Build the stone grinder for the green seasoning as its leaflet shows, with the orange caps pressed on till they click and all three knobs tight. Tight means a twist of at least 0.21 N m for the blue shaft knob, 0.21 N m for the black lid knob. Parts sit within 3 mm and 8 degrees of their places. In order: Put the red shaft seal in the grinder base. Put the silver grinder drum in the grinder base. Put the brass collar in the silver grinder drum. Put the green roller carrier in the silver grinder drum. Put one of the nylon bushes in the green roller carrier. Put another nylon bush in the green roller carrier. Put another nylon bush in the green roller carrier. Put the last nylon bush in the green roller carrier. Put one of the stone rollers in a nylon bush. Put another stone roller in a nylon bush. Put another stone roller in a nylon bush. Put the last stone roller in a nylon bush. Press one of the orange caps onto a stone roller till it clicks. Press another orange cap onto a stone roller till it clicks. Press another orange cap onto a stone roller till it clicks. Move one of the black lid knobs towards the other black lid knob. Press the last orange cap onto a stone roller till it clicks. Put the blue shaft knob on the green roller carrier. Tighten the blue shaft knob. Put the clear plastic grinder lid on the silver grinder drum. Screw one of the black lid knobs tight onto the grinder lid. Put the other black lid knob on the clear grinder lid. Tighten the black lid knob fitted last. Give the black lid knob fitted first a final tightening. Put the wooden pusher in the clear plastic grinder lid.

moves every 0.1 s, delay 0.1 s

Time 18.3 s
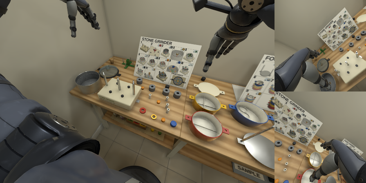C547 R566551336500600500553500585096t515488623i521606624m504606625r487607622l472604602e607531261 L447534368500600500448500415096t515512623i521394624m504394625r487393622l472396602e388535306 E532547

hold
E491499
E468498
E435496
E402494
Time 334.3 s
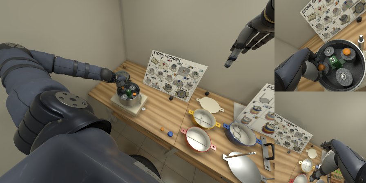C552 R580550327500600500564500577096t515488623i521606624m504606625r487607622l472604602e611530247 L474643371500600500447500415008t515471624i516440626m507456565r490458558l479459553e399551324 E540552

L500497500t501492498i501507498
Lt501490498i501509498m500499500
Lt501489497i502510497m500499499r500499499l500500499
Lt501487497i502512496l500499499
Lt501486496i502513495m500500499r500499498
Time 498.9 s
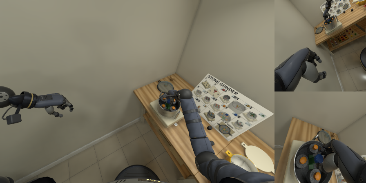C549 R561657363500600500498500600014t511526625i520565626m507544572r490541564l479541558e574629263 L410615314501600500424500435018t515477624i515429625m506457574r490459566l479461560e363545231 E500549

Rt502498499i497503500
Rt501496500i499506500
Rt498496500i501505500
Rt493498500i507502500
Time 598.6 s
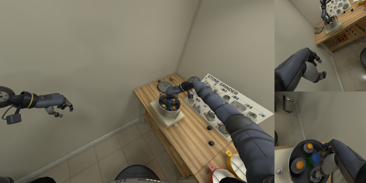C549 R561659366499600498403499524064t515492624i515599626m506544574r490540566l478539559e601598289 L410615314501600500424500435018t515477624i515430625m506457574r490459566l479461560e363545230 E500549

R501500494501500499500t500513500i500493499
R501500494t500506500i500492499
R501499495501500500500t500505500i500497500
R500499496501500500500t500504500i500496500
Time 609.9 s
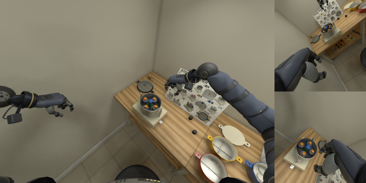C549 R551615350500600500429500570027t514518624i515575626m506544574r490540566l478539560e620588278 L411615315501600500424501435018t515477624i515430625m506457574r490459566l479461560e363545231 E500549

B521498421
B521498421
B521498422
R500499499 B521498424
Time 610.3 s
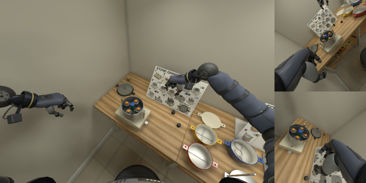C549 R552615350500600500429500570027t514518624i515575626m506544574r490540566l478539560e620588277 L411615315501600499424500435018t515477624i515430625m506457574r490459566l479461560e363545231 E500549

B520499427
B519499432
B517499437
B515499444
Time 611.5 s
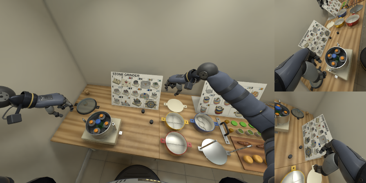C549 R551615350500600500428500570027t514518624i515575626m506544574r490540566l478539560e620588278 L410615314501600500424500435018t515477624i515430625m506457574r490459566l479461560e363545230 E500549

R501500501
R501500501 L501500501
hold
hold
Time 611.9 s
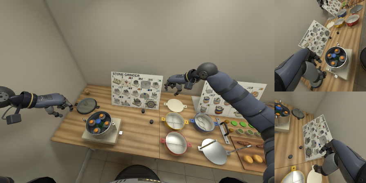C549 R551615350500600500428500570027t514518624i515575626m506544574r490540566l478539560e620588277 L410615314501600500424500435018t515477624i515430625m506457574r490459566l479461560e363545230 E500549

hold
R500501500 L500501500
R500507500e500507500 L500507500e500507500
R500515500e500515500 L500515500e500515500
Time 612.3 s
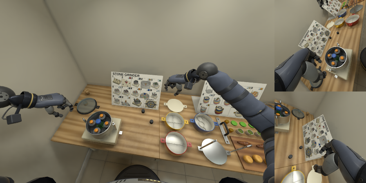C549 R551615350500600500428500570027t514518624i515575626m506544574r490540566l478539560e620588278 L410615315501600500424500435018t515477624i515430625m506457574r490459566l479461560e363545231 E500549

R500522500e500521500 L500521500e500520500
R500525500e500523499 L500525500e500522501
R500525500e500523499 L500526500e500523501
R500523500e500522500 L500523500e500522501
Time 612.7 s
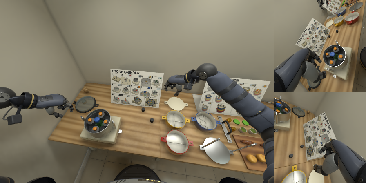C549 R551617350500600500428500570027t514518624i515575626m506544574r490540566l478539560e620590277 L410617314501600499424500435018t515477624i515430625m506457574r490459566l479461560e363546231 E500549

R500521500e500522500 L500521500e500522500
R500519500e500521500 L500518500e500521499
R500513500e500517502 L500513500e500518498
R500505500
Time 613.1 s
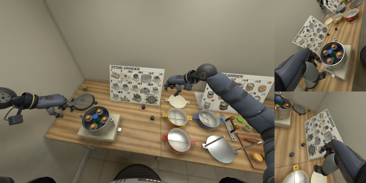C549 R551617350500600500428500570027t514518624i515575626m506544574r490540566l478539560e620589277 L410616315501600500424500435018t515477624i515430625m506457574r490459566l479461560e363545231 E500549

hold
hold
hold
hold
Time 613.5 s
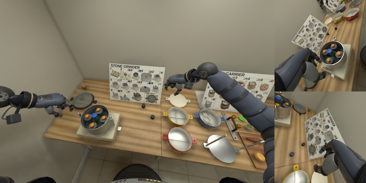C549 R551615350500600500428500570027t514518624i515575626m506544574r490540566l478539560e620588278 L410615315501600500424500435018t515477624i515430625m506457574r490459566l479461560e363545231 E500549

L499501505500499500500t500505500i500495500
L497502510500497500500t500512500i500488500
L495503516500495500500
L493503522500494500500
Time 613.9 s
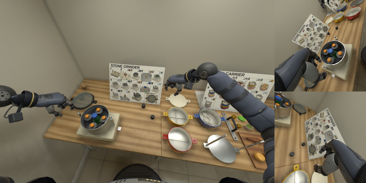C549 R551615350500600500428500570027t514518624i515575626m506544574r490540566l478539560e620588278 L410616317501600500425500433026t515481624i515424625m506457574r490459566l479461560e363546232 E500549

L491504528500493500500
L490505532500491501500
L489506533500491501500
L489506533501491500500
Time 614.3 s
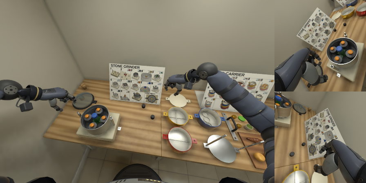C549 R551615350500600500428500570027t514518624i515575626m506544574r490540566l478539560e620588278 L406617328501600499433500426036t515488624i515418625m506457574r490459566l479461560e363554239 E500549

L489505534501491500500
L489506533500491501500
L489506533500490501500
L490506534501490501500
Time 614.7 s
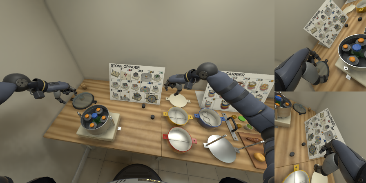C549 R551615350500600500428500570027t514518624i515575626m506544574r490540566l478539560e620588278 L401620343501600499444500417036t515488624i515418625m506457574r490459566l479461560e364564249 E500549

L490508532501491501500
L490511529500492501500
L490516527500493501500
L490520525501494500500
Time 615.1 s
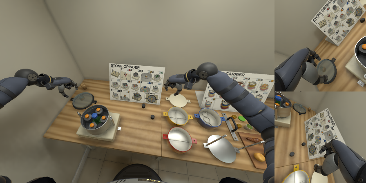C549 R551615350500600500428500570027t514518624i515575626m506544574r490540566l478539560e620588278 L396624356500600499456499410036t515489624i515418625m506457574r490459566l479461560e368571259 E500549

L489523523501494500500
L489525523501494501500
L490525523501494501500
L490525523500495501500e514510520
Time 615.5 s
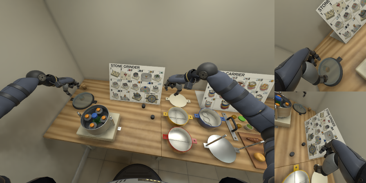C549 R551615350500600500428500570027t514518624i515575626m506544574r490540566l478539560e620588278 L392634367500600499464500407036t515489624i515418625m506457574r490459566l479461560e373578267 E500549

L491526521500495500500
L492525519501495500500
L494526511
L497525505
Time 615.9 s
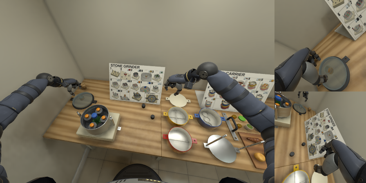C549 R551615350500600500428500570027t514518624i515575626m506544574r490540566l478539560e620588278 L388644376501600499471499404036t515489624i515418625m506457574r490459566l479461560e380583276 E500549

R500500499 L499520501
L500513500
L499506500
hold
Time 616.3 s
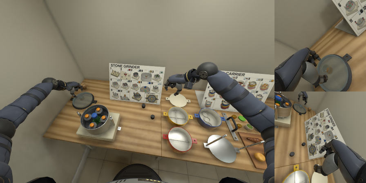C549 R551615350500600500428500570027t514518624i515575626m506544574r490540566l478539560e620588278 L387653378500600500472500404036t515489624i515418625m506457574r490459566l479461560e384587279 E500549

L500500500500499500500
hold
hold
L500501499t500497500i500503500
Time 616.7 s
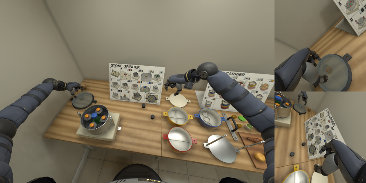C549 R551615350500600500428500570027t514518624i515575626m506544574r490540566l478539560e620588278 L387654378500600500473500404036t515489624i515418625m506457574r490459566l479461560e384587279 E500549

L501503499t500494500i500505500m500500499r500500499
L501505500t500498500i500502500m500500499r500501500
L500508500t500494500i500505500l500500499
L500510500t500501500i500499500m500500501l499500500
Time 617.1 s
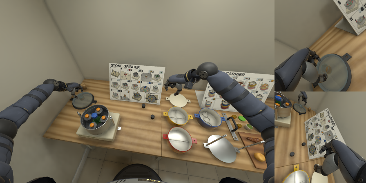C549 R551615350500600500428500570027t514518624i515575626m506544574r490540566l478539560e620588278 L387655378500600500473500404031t515485624i515421625m506457574r490460566l479461560e384588279 E500549

L500512499m500500501
L500512499500500501500
L500511499
L500510500l501500500
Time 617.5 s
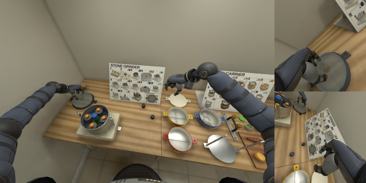C549 R551615350500600500428500570027t514518624i515575626m506544574r490540566l478539560e620588278 L387660377500600500473500404032t515485624i515421625m506457574r490460566l478461560e386590280 E500549

L500509500
L500507500
L500504500
L500502500
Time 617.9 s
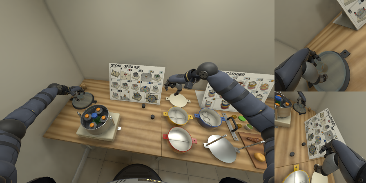C549 R551615350500600500428500570027t514518624i515575626m506544574r490540566l478539560e620588278 L387664377499600500473500404032t515485624i515421625m506457574r490460566l479461560e388592280 E500549

hold
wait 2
Lt500495500i500505500
hold
Lt500495500i500505500
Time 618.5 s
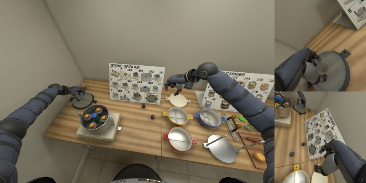C549 R551615350500600500428500570027t514518624i515575626m506544574r490540566l478539560e620588278 L387664377499600500473500404030t515485624i515422625m506457574r490460566l479461560e388592281 E500549

Lt500496500i500505500
Lt500496500i500505500
Lt500496500i500505500
Lt500496500i499500500
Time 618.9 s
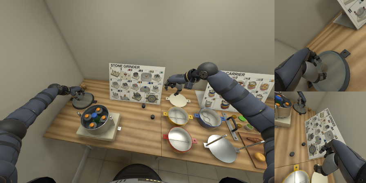C549 R551615350500600500428500570027t514518624i515575626m506544574r490540566l478539560e620588278 L387664377499600500473500404021t515479624i515428626m506457574r490460566l479461560e388592281 E500549

Lt500497499i500504499
Lt500490498i501512498m500500498r500499498l500499498
Lt501483496i503519495m500500497r500500497l500500497
Lt501481495i503521494m500500497r500500497
Lt502479494i503521494m500500497r500500497l500500497
Lm500500497r500500497
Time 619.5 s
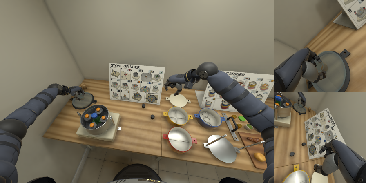C549 R551615350500600500428500570027t514518624i515575626m506544574r490540566l478539560e620588278 L387664377499600500473500404018t515477624i516430625m506456572r490460563l479461557e388592281 E500549

Lm500500497r500500497l501499498
Lt501480495m500500497r500500497l501499498
hold
Lm500500497r500499497l500500498
